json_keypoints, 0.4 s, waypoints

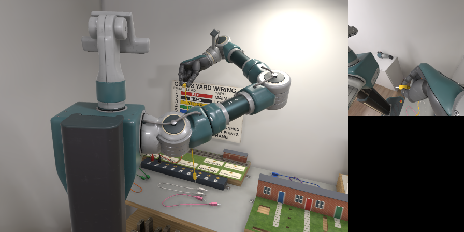R 374 -190 493, -67 23 -71, 32 95 0, 1, tips 12 35 124, 16 56 126, 7 45 63, -10 43 55, -22 42 51. Camera -616 -199 675, 95 4 -30, 5 -100 2
{"arm": {"points": [454.2, -217.6, 578.2, 370.8, -200.0, 493.0, 377.5, -180.4, 493.1], "thumb": [11.7, 34.7, 124.2], "index": [16.3, 55.7, 125.8], "middle": [6.6, 45.0, 62.8], "ring": [-10.4, 43.4, 55.4], "little": [-22.0, 42.0, 50.8]}}

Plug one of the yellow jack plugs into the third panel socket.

{"arm": {"points": [448.4, -204.3, 584.1, 370.4, -190.8, 493.4, 376.4, -171.3, 493.4], "thumb": [14.7, 48.8, 119.6], "index": [18.1, 41.6, 120.8], "middle": [6.6, 44.8, 63.4], "ring": [-10.6, 43.7, 54.9], "little": [-21.5, 41.9, 50.9]}}
